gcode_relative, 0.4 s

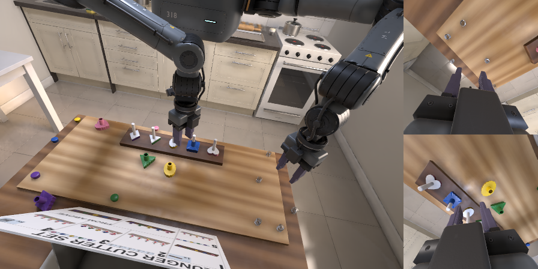R 367 47 136, 0 0 -100, 84 -55 0, 42. L 444 383 158, 0 0 -100, -77 -64 0, 42. Base. Camera 828 133 604, -73 -4 -69, -16 98 11

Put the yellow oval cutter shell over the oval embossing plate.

T1 G91 G1 X49.5 Y-25.6 Z-40.5 A-0.1 B0.2 C3.0 S42.1
